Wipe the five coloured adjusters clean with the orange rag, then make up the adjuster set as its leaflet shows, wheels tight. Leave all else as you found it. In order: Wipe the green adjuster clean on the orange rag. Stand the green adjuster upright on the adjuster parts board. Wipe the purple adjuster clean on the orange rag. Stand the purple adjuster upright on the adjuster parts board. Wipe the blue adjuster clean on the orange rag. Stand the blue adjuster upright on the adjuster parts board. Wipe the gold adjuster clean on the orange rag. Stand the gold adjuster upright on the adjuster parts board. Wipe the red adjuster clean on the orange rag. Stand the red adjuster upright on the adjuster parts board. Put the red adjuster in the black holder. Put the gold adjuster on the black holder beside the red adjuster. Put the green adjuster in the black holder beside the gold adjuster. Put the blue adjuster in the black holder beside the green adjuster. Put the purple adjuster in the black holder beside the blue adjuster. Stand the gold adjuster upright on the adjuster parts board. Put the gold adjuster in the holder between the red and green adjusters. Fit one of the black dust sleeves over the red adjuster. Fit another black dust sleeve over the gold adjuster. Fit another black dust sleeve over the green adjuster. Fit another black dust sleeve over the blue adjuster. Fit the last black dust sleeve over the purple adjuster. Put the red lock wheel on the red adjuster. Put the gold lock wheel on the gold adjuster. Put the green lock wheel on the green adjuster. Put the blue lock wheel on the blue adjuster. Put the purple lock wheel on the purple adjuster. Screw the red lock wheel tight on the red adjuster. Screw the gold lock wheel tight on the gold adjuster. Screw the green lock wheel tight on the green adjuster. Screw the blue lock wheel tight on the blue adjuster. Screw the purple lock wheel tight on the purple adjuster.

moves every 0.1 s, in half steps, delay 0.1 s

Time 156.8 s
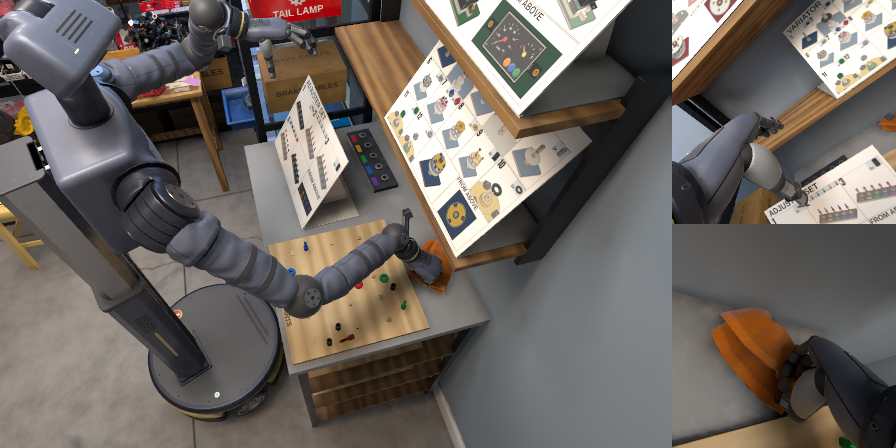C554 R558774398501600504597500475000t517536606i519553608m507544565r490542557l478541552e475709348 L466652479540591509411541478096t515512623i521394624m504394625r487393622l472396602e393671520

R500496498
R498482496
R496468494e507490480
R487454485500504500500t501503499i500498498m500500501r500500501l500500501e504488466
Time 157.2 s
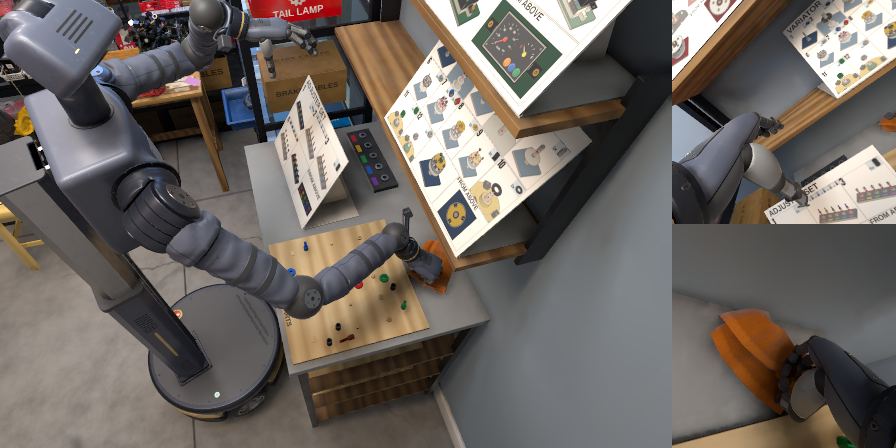C554 R558772398501600503597500475000t517536606i519553608m507544565r490542557l478541552e476708346 L467652479540591509411541478096t515512623i521394624m504394625r487393622l472396602e393671520

R476448471500510500500m500500502r500500502e497490452
R459456450502518500500l501500502e484492437
R446468433502524500500i500497499m500500502e475494425
R435482418502528500500
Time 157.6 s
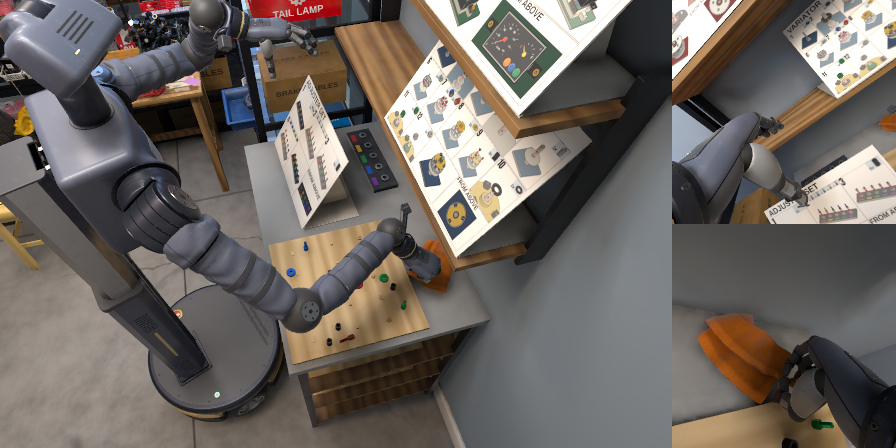C554 R551762390502600504594499465000t518537606i519554608m507544566r490542559l479541554e473706333 L467652479540591509411541478096t515512623i521394624m504394625r487393622l472396602e393671520

R426492410502532500500t500503499i501496498
R424498408502532500500t500504499m500500499l500500499
R424502410502532500500t500504498r500500499
R431512418502530500500m500500498r500500498e460476432
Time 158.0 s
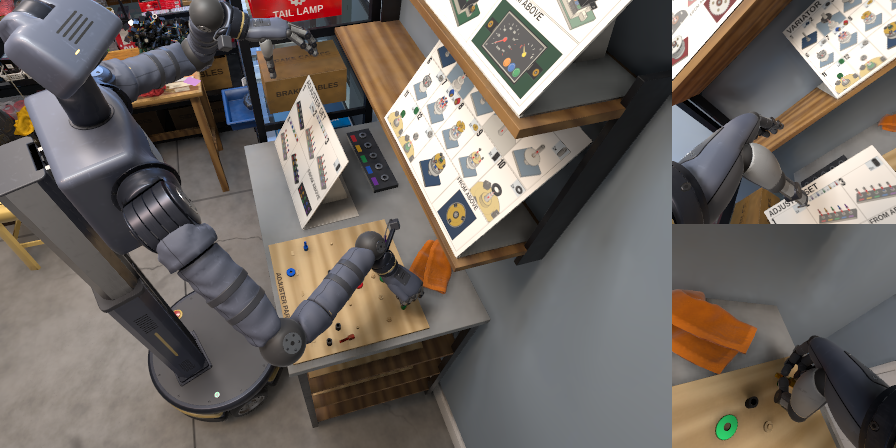C554 R536761371504600505584499446000t517537606i519554608m507544567r490542560l479541554e463704316 L466652479540591509411541478096t515512623i521394624m504394625r487393622l472396602e393671520

R439520428502526500500l500501499
R454526443502520502500
R468530460500514502500t500503499i500497498
R483524477500508500500m500500501r500500501l500499501
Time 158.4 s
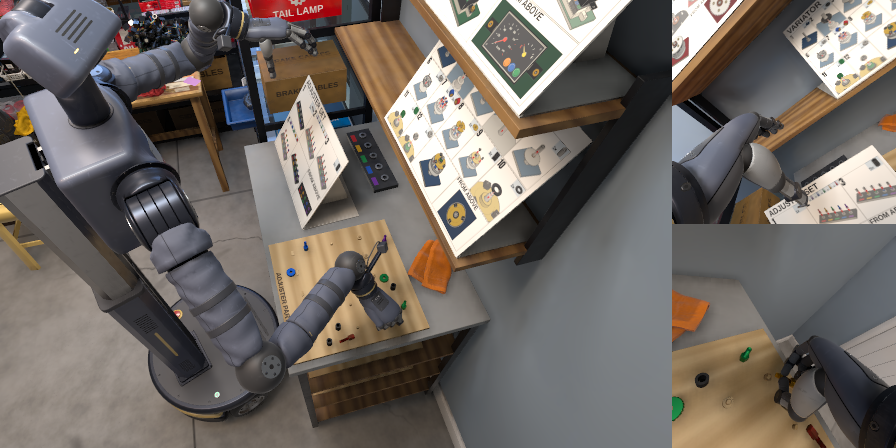C554 R525765358505600506573500432000t517537606i519554608m507544565r490542558l478541553e457701307 L466652479540591509411541478096t515512623i521394624m504394625r487393622l472396602e392671520

R491516489500504500500m500500502r500500502
Rl501499502
hold
hold
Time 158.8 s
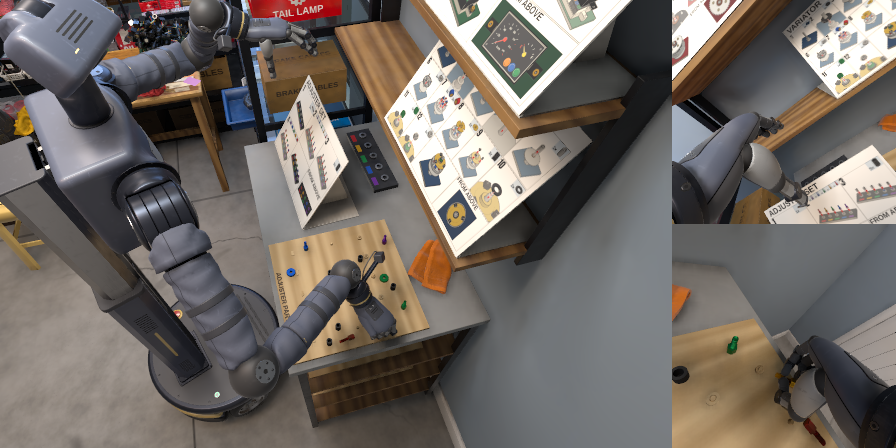C554 R523768355505600506572500430000t517537606i519554608m507544567r490542560l479540554e455701306 L466652479540591509411541478096t515512623i521394624m504394625r487393622l472396602e392671520

R500508500
R500514500
R500520500
R500522500
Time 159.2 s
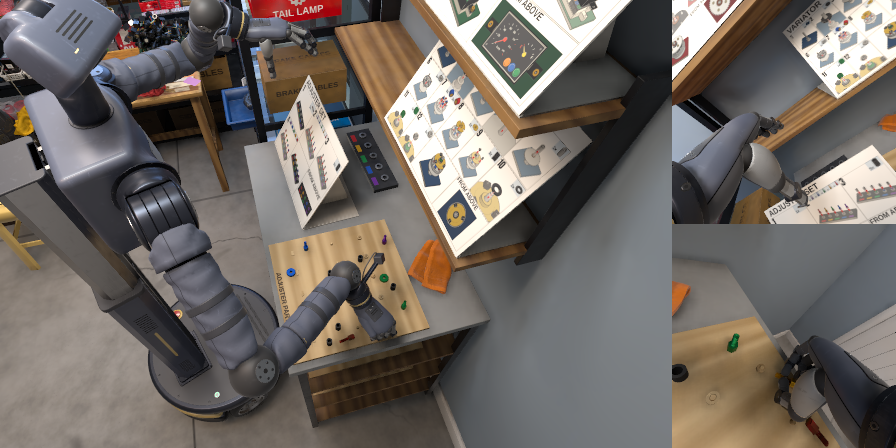C554 R523770355505600506572500430000t517537606i519554608m507544567r490542560l479540555e455702307 L466652479540591509411541478096t515512623i521394624m504394625r487393622l472396602e393671520

R500520502
R500512502
hold
hold
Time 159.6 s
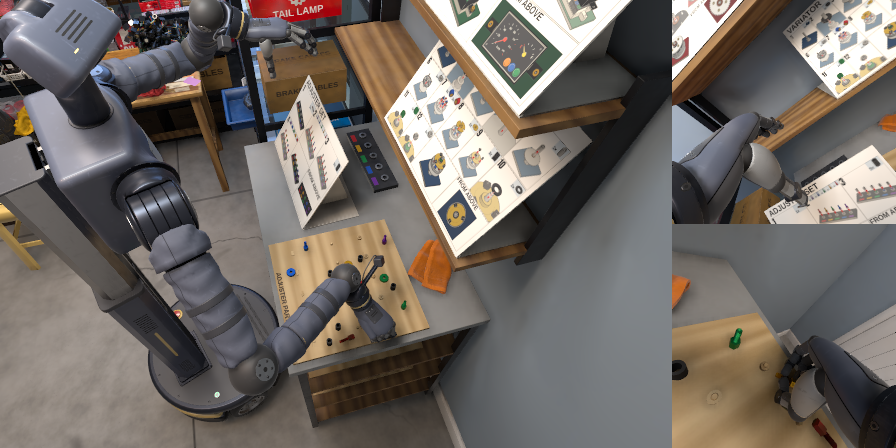C554 R523773355506600506572500430000t517537606i519554608m507544567r490542560l479540555e455704308 L466652479540591509411541478096t515512623i521394624m504394625r487393622l472396602e393671520

hold
Rt500502499i500498499
Rt500501500i500499500
Rt500499500i500501500
Rt500498500i500502500
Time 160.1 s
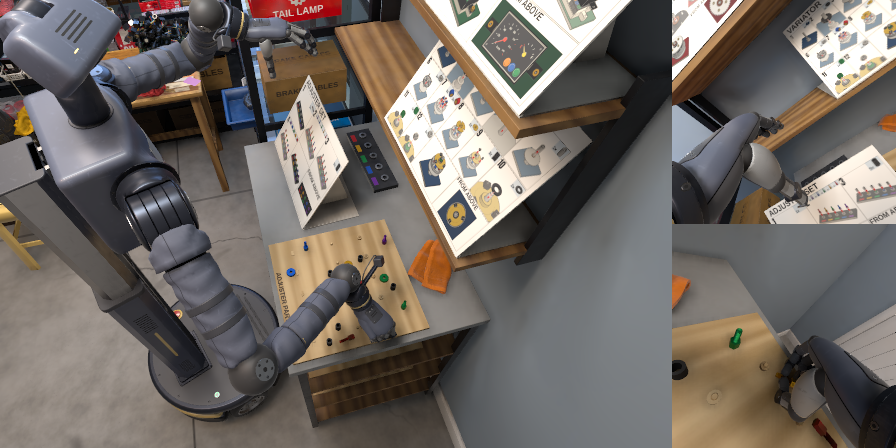C554 R523773355506600506572500430000t517537606i519554608m507544567r490542560l479540555e455704308 L466652479540591509411541478096t515512623i521394624m504394625r487393622l472396602e392671520

Rt500496501i499504500
Rt500495501i499505500
Rt500493502i499508500m500500502r500500502l500500502
Rt500496500m500501503l500499504
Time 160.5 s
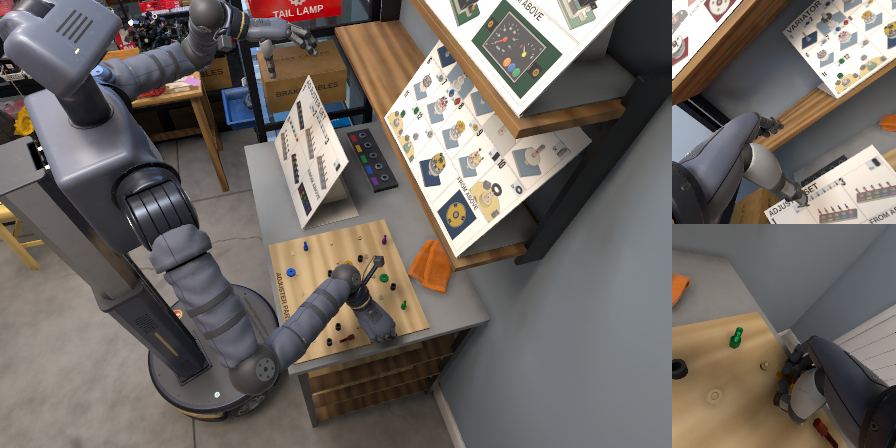C554 R523773355505600506572500430004t517532607i518559608m507544567r490542560l479540555e454704308 L467652479540591509411541478096t515512623i521394624m504394625r487393622l472396602e392671520

Rt501497500m499500505
Ri500501500m499499505r500500502
Rt500501500l500500502
Rm500500502r500500502
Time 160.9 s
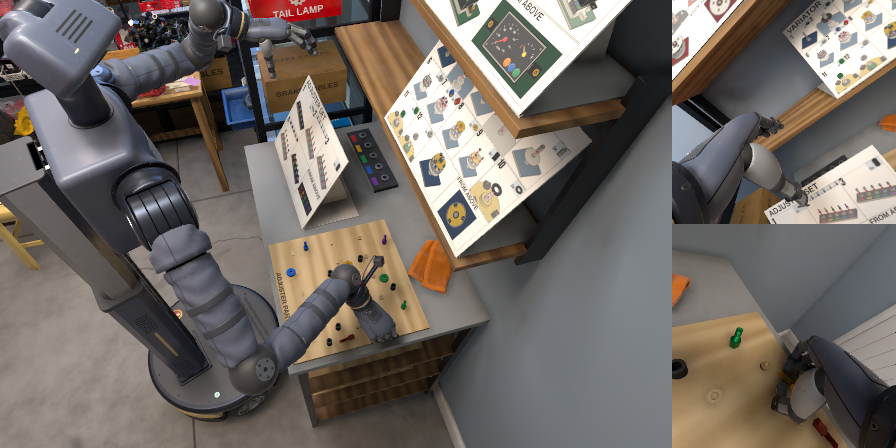C554 R523773355505600506572500430010t518529607i518564608m506543573r490542563l479539558e454704308 L466652479540591509411541478096t515512623i521394624m504394625r487393622l472396602e393671520

R500500500498502502500
R500500500489502509500r500499501
R500500500479500519500r500499501
R502500500470500530500
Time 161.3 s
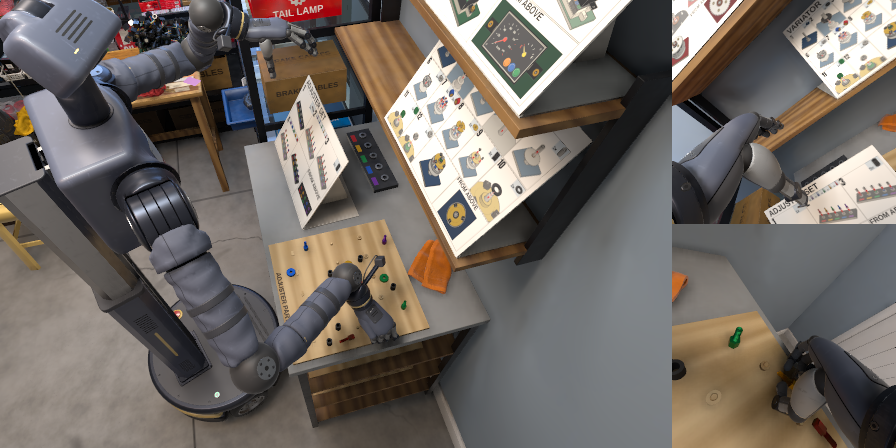C554 R523773355501600500571500430009t517530607i518564608m506544574r490541565l479539560e457705312 L466652479540591509411541478096t515512623i521394624m504394625r487393622l472396602e393671520

R502500500462500536500r500499501
R502500502460500540500
R502502502460500540500
R500502502466500534500
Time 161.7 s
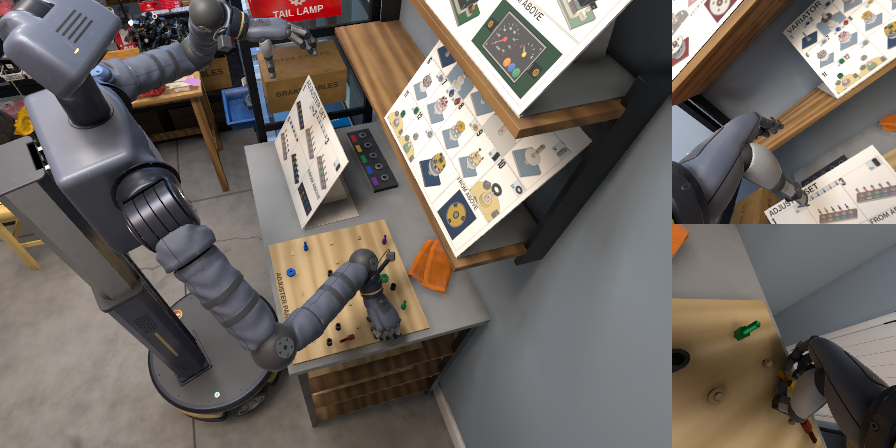C554 R522773354475593475571500430008t517530607i518563607m506544574r490540566l479539560e466709327 L466652479540591509411541478096t515512623i521394624m504394625r487393622l472396602e393671520

R500502502474500526500
R500502500485500515500
Rt501500500
hold
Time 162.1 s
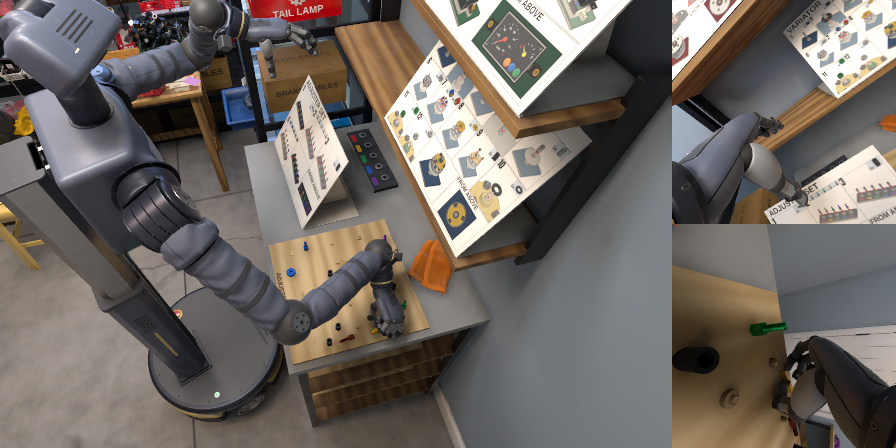C554 R522772354460583460571500429008t517530606i518563607m506544574r490540566l479539560e470709334 L466652479540591509411541478096t515512623i521394624m504394625r487393622l472396602e393671520

Ri499500501
hold
R498502498500508500500
R496502498500518500500
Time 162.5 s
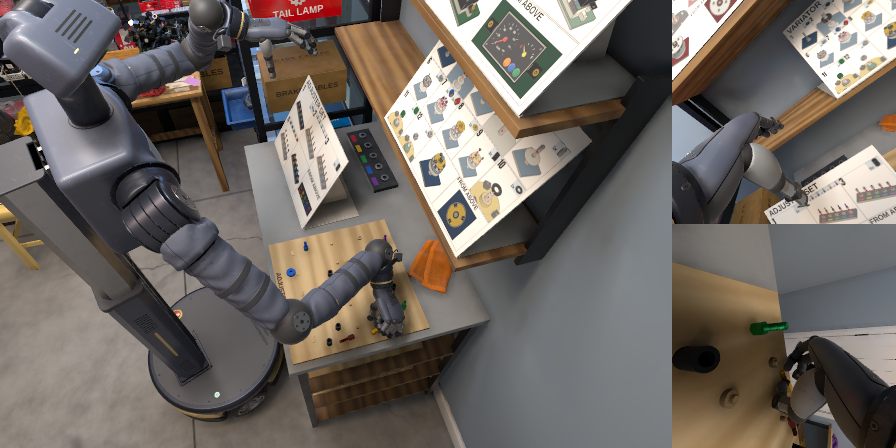C554 R522772354460583460571500429008t518531606i518563608m506544574r490540566l479539560e470709335 L466652479540591509411541478096t515512623i521394624m504394625r487393622l472396602e392671520

R496502498500522500500
R498502496500520500500i499501501
R498502498500514500500t500499500
hold
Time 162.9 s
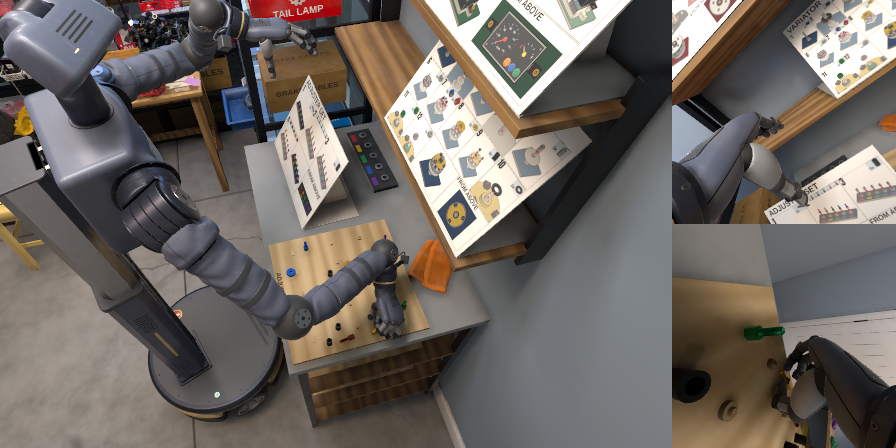C554 R521772354455583466560500420008t518530606i518563608m506544574r490540566l479539560e470710338 L466652479540591509411541478096t515512623i521394624m504394625r487393622l472396602e392671520

hold
hold
Rt500505500i501495500
hold
R500502498i501495500
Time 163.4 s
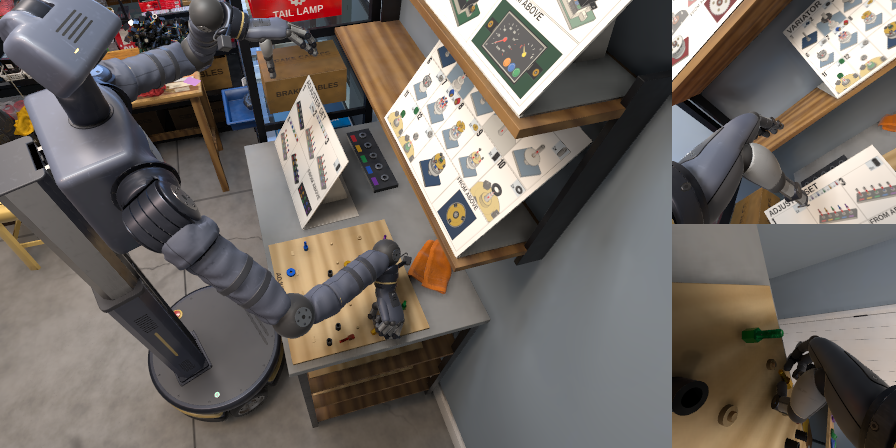C554 R521772354454583467559500419006t518532606i518562608m506544574r490540566l479539560e471710338 L466652479540591509411541478096t515512623i521394624m504394625r487393622l472396602e393671520

Ri501495500
Ri500495500
Rt499501500i500495500
R500502502t499502500i500495500
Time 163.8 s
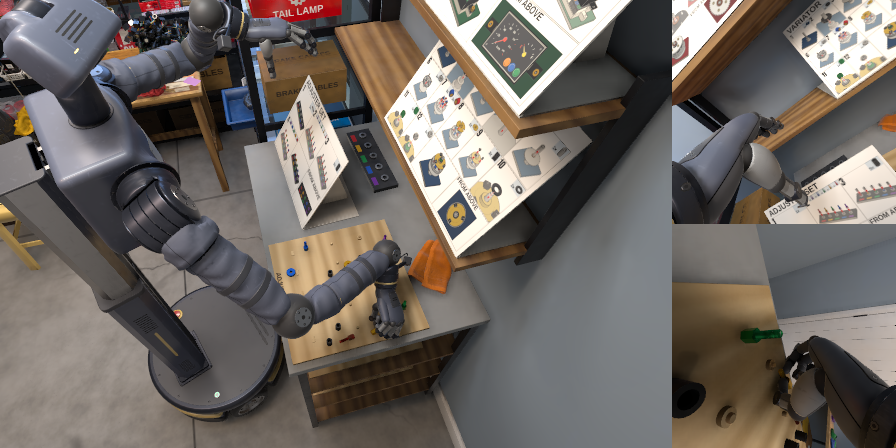C554 R521772354454583467559500419000t518535606i519556608m506544574r490540566l479539560e471710338 L466652479540591509411541478096t515512623i521394624m504394625r487393622l472396602e393671520

Rt500503500i501495500
Rt500500499i500499499
Rt501503498i501497498m500500498r500500498l500500498
Rm500500497r500500497l501500497
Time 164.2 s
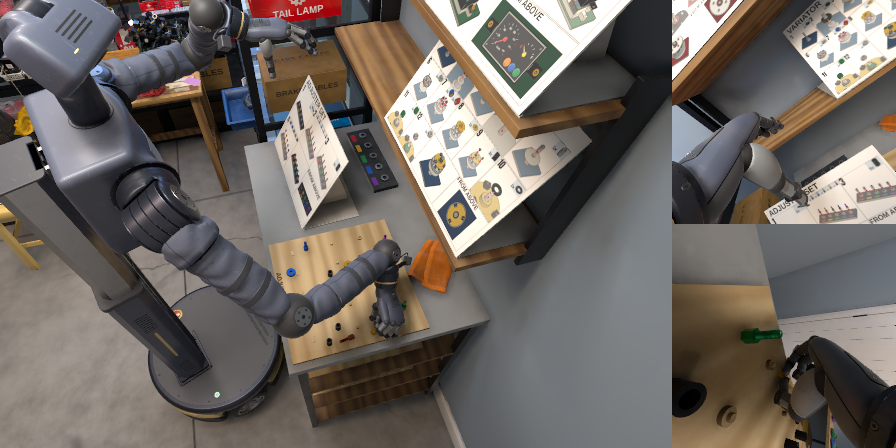C554 R521772354454583467559500419000t517535606i519554608m506544574r490540566l479539560e471710338 L466652479540591509411541478096t515512623i521394624m504394625r487393622l472396602e393671520

Rt501504498m500500497
R500502498m500500497r500500497l501500497e504496494
Ri500496499m500500497r500500497
Rm500500497l500500498
